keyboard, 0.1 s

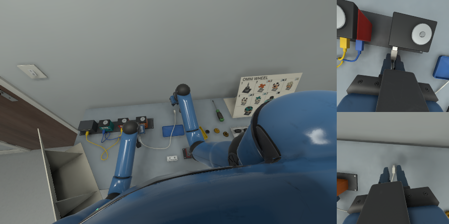R 48 683 527, -13 93 34, 93 0 36, 23. L -192 747 337, -3 94 34, 99 0 10, 14. Base. Head -22 56. Camera 1581, 0 83 55, 100 0 0

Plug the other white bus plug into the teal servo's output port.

L> a1 w3 x14
